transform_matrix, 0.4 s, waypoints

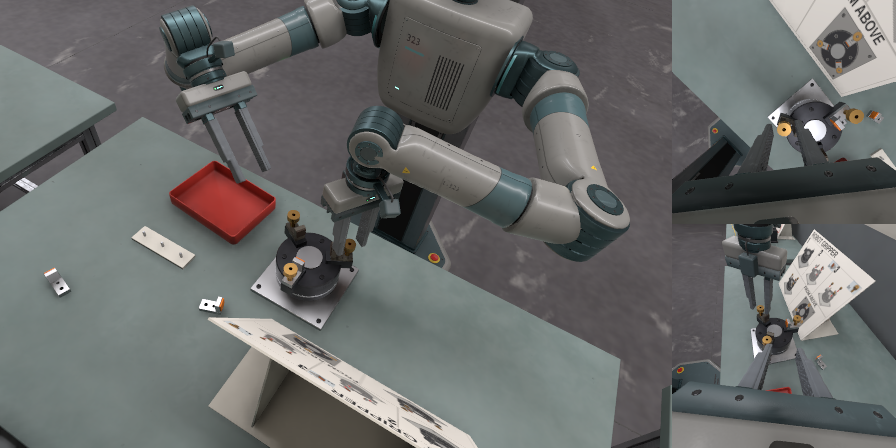R 613 -142 226, 22 70 -67, 95 -30 0, 44. L 587 71 145, 0 0 -100, 87 -50 0, 41. Base. Camera 1063 237 805, -58 -25 -77, -52 84 12
right matrix: 0.203 0.953 0.225 0.613 0.643 -0.303 0.703 -0.142 0.738 0.002 -0.675 0.226; gripper: 0.044
left matrix: 0.496 0.868 -0.002 0.587 0.868 -0.496 0.004 0.071 0.003 -0.004 -1.000 0.145; gripper: 0.041
base: 0.000 0.000 0.000

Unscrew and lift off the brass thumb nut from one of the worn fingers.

right matrix: 0.203 0.953 0.225 0.613 0.645 -0.303 0.702 -0.141 0.737 0.003 -0.676 0.226
left matrix: 0.574 0.819 -0.001 0.587 0.819 -0.574 0.005 0.070 0.004 -0.004 -1.000 0.145; gripper: 0.001
base: 0.000 0.000 0.001
